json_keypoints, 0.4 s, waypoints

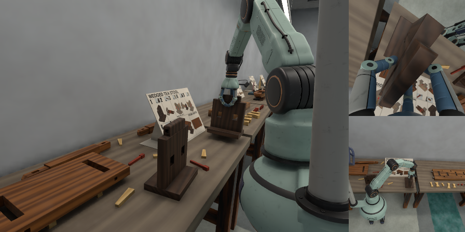R 288 -488 201, 0 1 -100, 0 100 1, 20, tips 0 -30 147, 7 9 142, -7 9 142. Base. Camera -21 584 399, 51 -83 -25, -85 -53 4
{"arm": {"points": [288.4, -489.2, 321.2, 288.0, -507.4, 200.9, 287.9, -467.6, 201.5], "thumb": [0.0, -30.3, 146.7], "index": [7.3, 9.2, 141.9], "middle": [-7.0, 9.2, 141.9]}, "base": [0.0, 0.0, 0.000]}

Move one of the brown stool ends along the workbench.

{"arm": {"points": [284.7, -511.9, 294.2, 284.8, -524.3, 174.2, 284.8, -499.5, 174.2], "thumb": [0.0, 4.1, 128.5], "index": [5.8, -13.7, 133.4], "middle": [-5.6, -13.7, 133.5]}, "base": [-0.3, -0.2, 0.000]}
